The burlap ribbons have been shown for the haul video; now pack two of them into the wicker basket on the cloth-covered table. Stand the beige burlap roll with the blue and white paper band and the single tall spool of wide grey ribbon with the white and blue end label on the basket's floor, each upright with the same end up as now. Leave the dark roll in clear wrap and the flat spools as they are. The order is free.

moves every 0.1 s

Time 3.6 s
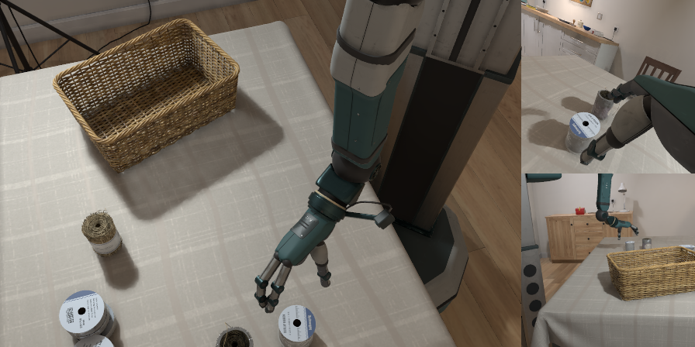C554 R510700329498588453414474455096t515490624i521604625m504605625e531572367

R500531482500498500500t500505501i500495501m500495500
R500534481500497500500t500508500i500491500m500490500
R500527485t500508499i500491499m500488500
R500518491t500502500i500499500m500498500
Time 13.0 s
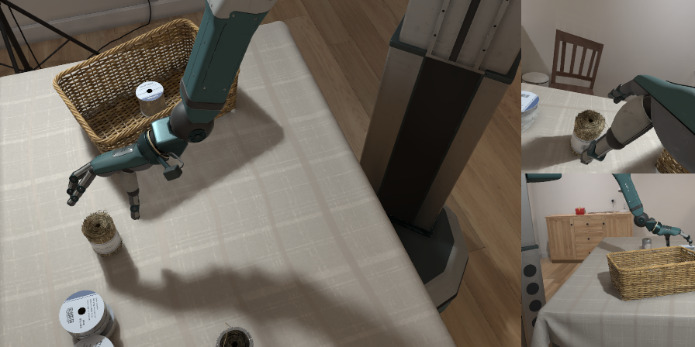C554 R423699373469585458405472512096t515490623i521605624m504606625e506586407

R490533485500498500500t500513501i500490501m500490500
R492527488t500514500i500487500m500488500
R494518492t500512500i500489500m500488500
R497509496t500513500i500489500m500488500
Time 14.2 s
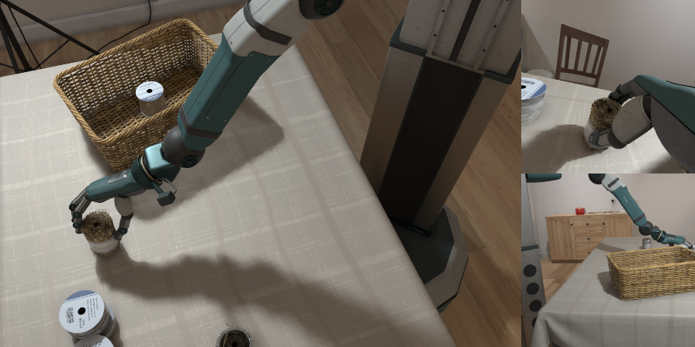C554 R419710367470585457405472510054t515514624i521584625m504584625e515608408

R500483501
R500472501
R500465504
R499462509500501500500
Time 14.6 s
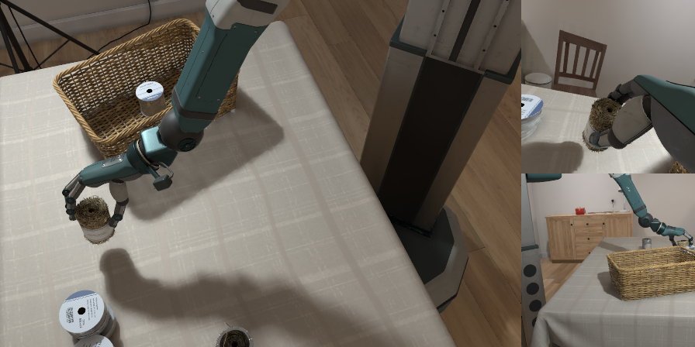C554 R419698369470585458405471511054t515514624i522583625m504583625e508591406

R499466512500502500500
R499475512500502500500
R499485509
R499493504t502521497
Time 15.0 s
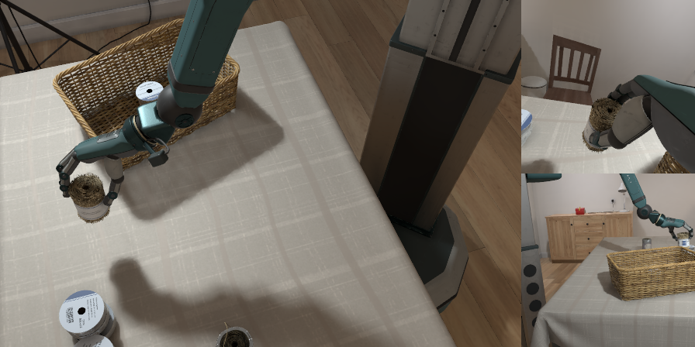C554 R419689373468585458405471513054t515514625i522583625m504583625e504578407

hold
R500500500
hold
R500499500
R500489502
R500477504500501499500
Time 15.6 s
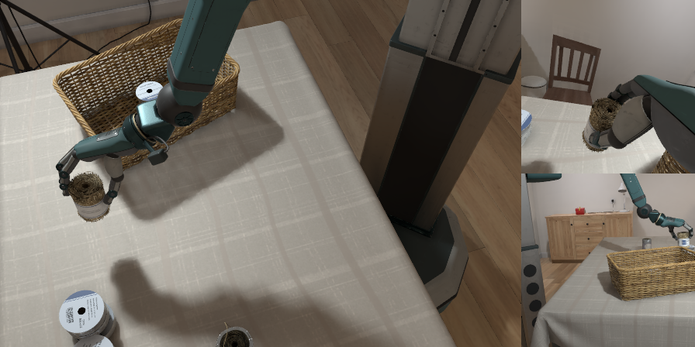C554 R418687374468585458405471513054t515514625i522583625m504583625e504575408

R499468515500503499500
R498465527500505499500
R497471539500506499500
R496482547500508499500
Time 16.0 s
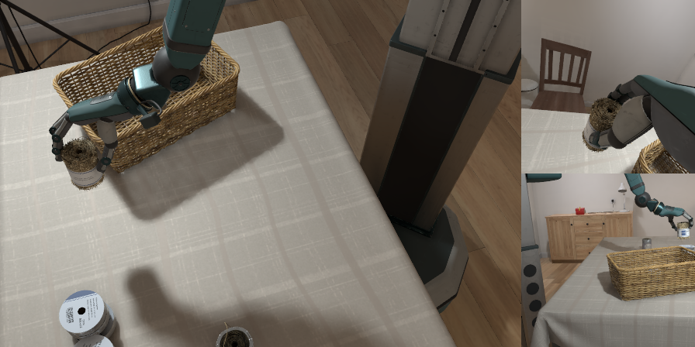C554 R418674385467586460406472520054t515514625i522583625m504583625e502560412

R496492552500509499500
R496498553500509499500t503521497
R496501553500509500500
R496501554500509500500
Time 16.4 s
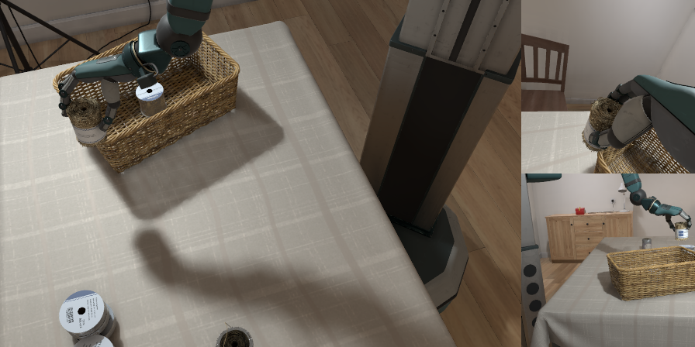C554 R416672407462586465409473532054t516514625i522583625m504583625e500556423

R496502554500509499500
R496504554500509499500
R497512551500509500500
R497521548500508500500
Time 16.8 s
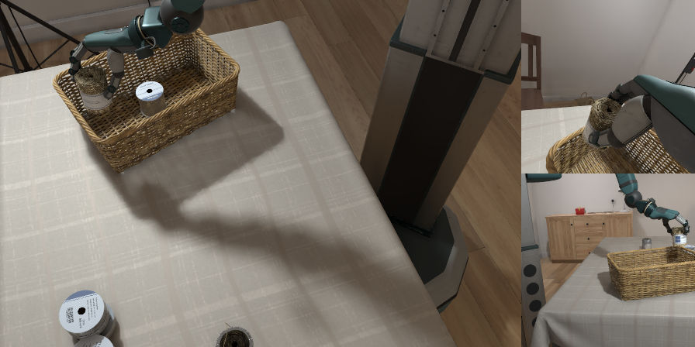C554 R415674429459586470414474544054t516514625i522583625m504583625e500558435

R497532540500507500500
R498541530500505500500
R500548520501503500500
R500550511
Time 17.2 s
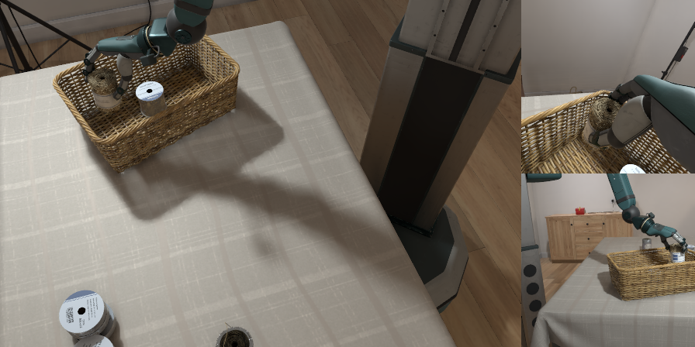C554 R414691442457586473417475550054t516514625i522583625m504583625e501576441

R501544506
R501534503
R500524501
R500517500
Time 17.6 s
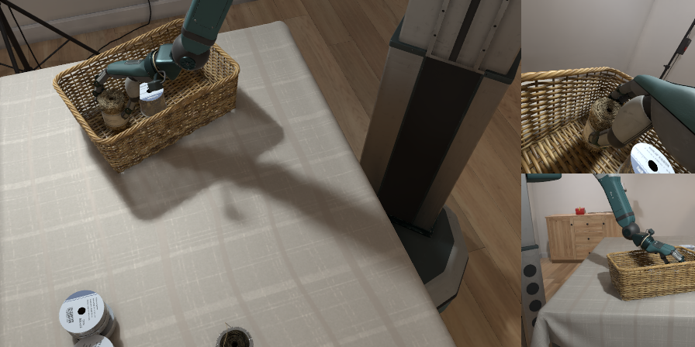C554 R414707444457586473418474551054t516514625i522583625m504583625e505594441

R501510500
hold
hold
hold
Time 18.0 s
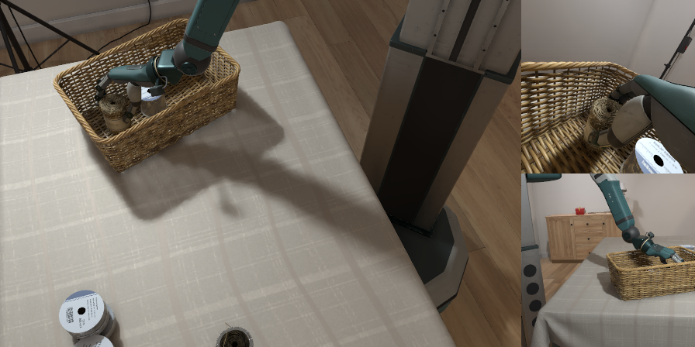C554 R414709444457586474418474551054t517514625i522583625m504583625e506597441

Rt500521496m500495500
hold
Rt500512499i499493500m500497500
R499501500t500501500i500499500m500499500
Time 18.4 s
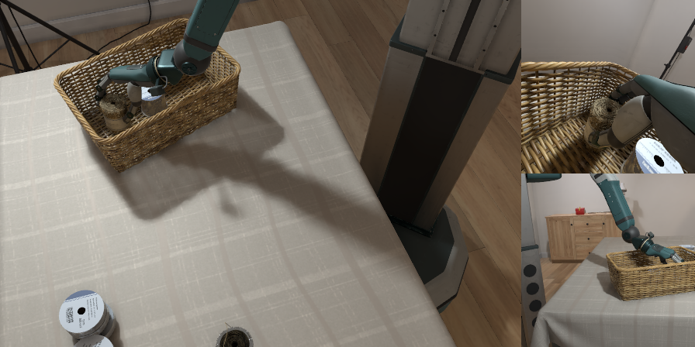C554 R414709444457586474418474551054t516514625i522583626m504583625e506597441

Rt500498500i500502500m500502500
R500501500t500496500i500504500m500504500
R500500500t500499500i500502500m500502500
R500499500t500497500i500503500m500503500
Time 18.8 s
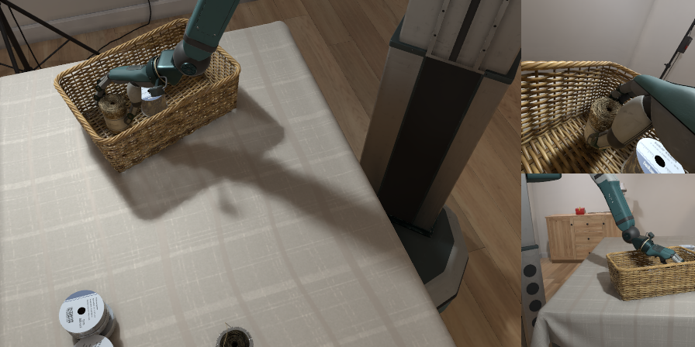C554 R414710444457586474418474551061t516510625i522587626m504586625e506597441

R500492500t500488500i500510500m500511500
R500481500t499478499i500518499m500520500
R502467500t499481498
R506456500
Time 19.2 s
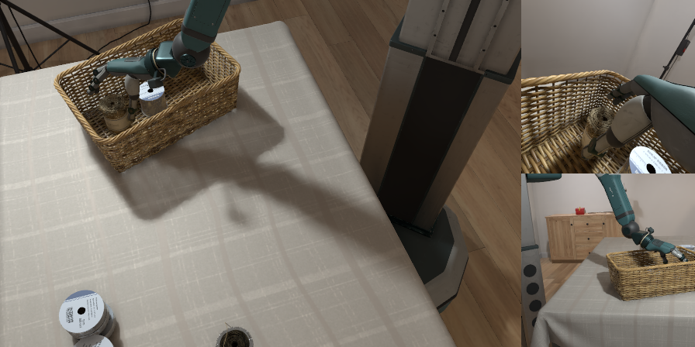C554 R414702444456586474418474551096t516491624i522604625m504603625e503587441

R511450499
R517449498
R523451498
R527454497499500499500
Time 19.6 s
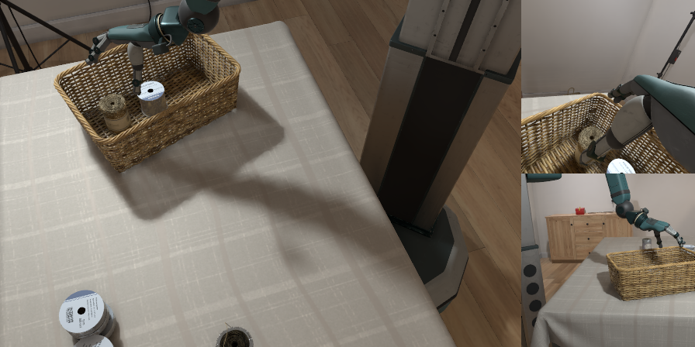C554 R421680444456586474418474551096t515488623i522605624m504606625e500562442

R527460497
R523469497500500500500
R515480498500500500500
R507491498
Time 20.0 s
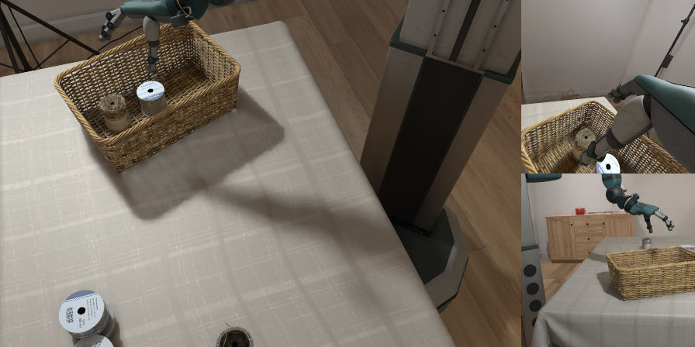C554 R431666443456586474418474551096t515488623i522605624m504606625e502545442

hold
hold
hold
hold
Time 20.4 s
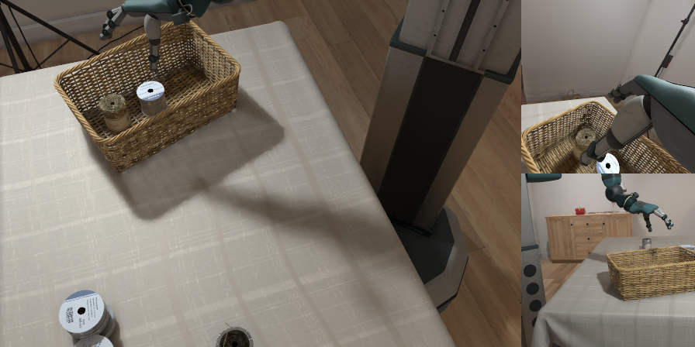C554 R431666443456586474418474551096t515488623i522605624m504606625e502545442

hold
hold
hold
hold
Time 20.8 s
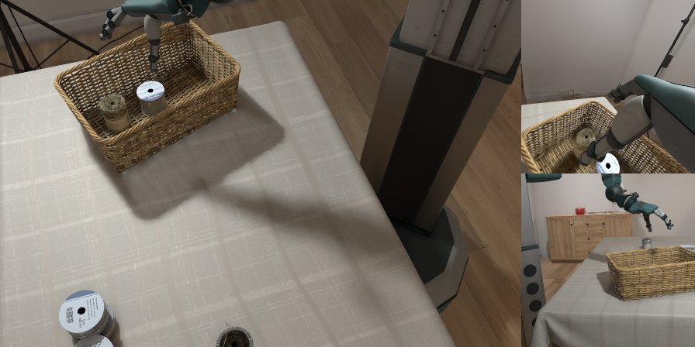C554 R431666443456586474418474551096t515488623i522605624m504606625e502545442

done
